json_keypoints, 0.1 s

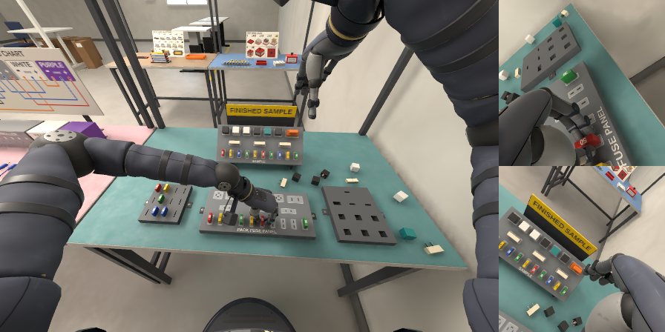R 494 -123 400, 0 0 -100, 100 0 0, 96, tips 15 -12 123, 21 106 124, 4 106 125, -13 107 122, -28 104 102. L 392 -44 47, -1 -1 -100, 0 100 -1, 8, tips 14 -34 124, 25 -57 125, 6 -58 125, -10 -43 56, -22 -42 51. Base. Head 0 45. Camera 131 0 556, 71 0 -71, 0 -100 0
{"right": {"points": [494.0, -123.3, 519.5, 436.0, -123.3, 399.5, 552.0, -123.3, 399.5], "thumb": [14.9, -12.0, 123.1], "index": [21.1, 105.7, 124.2], "middle": [3.9, 106.2, 125.3], "ring": [-12.5, 106.7, 121.6], "little": [-28.2, 104.4, 102.2]}, "left": {"points": [392.6, -43.9, 166.6, 392.0, -30.3, 46.5, 391.9, -58.7, 46.7], "thumb": [14.2, -33.8, 124.3], "index": [24.7, -56.8, 125.3], "middle": [6.5, -57.7, 125.2], "ring": [-9.9, -42.7, 55.9], "little": [-22.3, -41.6, 50.7]}, "base": [0.0, 0.0, 0.000], "head": [0.002, 0.786]}

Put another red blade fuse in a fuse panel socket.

{"right": {"points": [494.0, -123.2, 519.3, 436.0, -123.2, 399.3, 552.0, -123.2, 399.3], "thumb": [14.9, -11.9, 123.1]}, "left": {"points": [392.8, -43.8, 166.6, 392.1, -28.4, 46.5, 392.0, -60.4, 46.6], "thumb": [14.2, -31.9, 124.3], "index": [24.8, -58.4, 125.4], "middle": [6.5, -59.5, 125.3], "ring": [-10.7, -42.6, 56.2], "little": [-22.0, -41.6, 50.6]}}
